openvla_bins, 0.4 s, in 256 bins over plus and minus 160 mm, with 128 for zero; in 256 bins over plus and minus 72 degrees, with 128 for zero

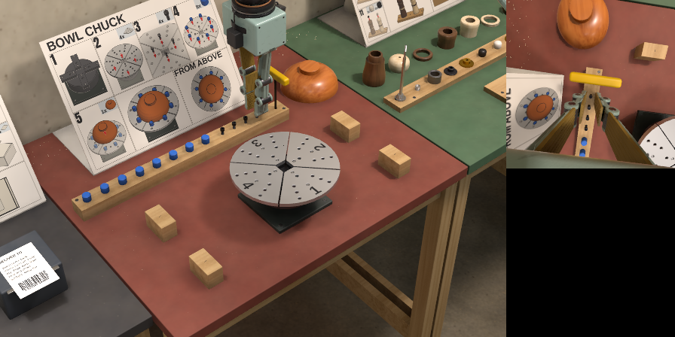R 7 -149 1882, 3 76 65, 61 51 -61, 21. Camera 1192, -3 -76 -65

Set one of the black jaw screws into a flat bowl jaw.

128 134 133 128 128 128 0
